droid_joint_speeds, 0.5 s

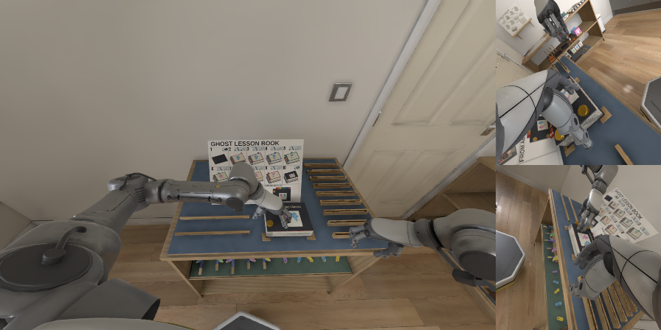R joints 14 69 -23 138 81 -63 -18, 443 -256 938, 0 0 -100, 29 96 0, 41, tips 14 22 134, 26 79 135, 7 79 135, -11 44 71. L joints 42 47 -60 128 61 -60 -2, 475 47 883, 0 0 -100, -13 99 0, 104, tips 9 10 133, 25 -113 135, 6 -113 135, -11 -43 71. Torso joints 758. Base. Head 18 41. Camera 134 25 1464, 71 23 -66, 31 -95 0

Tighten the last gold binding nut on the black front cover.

[0.00, 0.00, 0.00, 0.00, 0.00, 0.00, 0.00, 0.61, 0.000, 0.000, 0.000, 0.000, 0.000, 0.000, 0.000, 0.000, 0.000, 0.000, 0.000, 0.000, -0.42, -0.35, 0.06, 0.19, -1.36, -0.72, 1.55, 0.30, 0.005, -0.034, 0.002, 0.000, 0.036, 0.002, 0.000, 0.040, 0.000, 0.000, 0.000, 0.000, 0.000, 0.000, 0.000, 0.000, 0.00, 0.00]
